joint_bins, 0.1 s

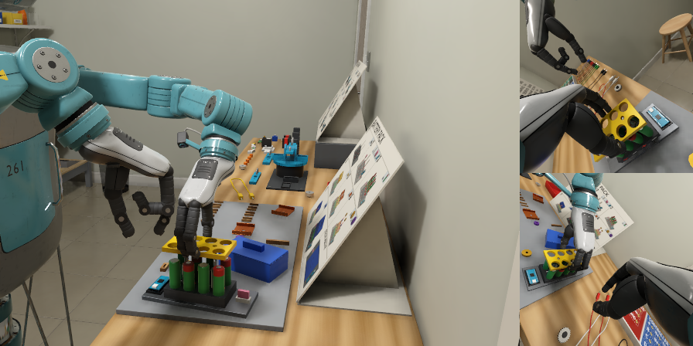R joints 110 76 -88 133 75 -71 47, 441 -265 198, 0 0 -100, 97 24 0, 12, tips 15 28 125, 15 66 125, 6 44 74. L joints 94 -3 -86 60 109 -63 -45, 489 -136 116, 0 0 -100, 21 98 0, 57, tips 15 -5 124, 23 -78 125, 7 -78 125. Torso joints 282. Camera 611 -827 442, -3 96 -28, 100 4 2

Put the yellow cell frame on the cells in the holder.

128 128 128 128 128 128 128 32 128 128 128 128 128 128 128 128 128 125 128 127 127 126 130 127 111 128 128 128 128 128 128 128 128 128 128
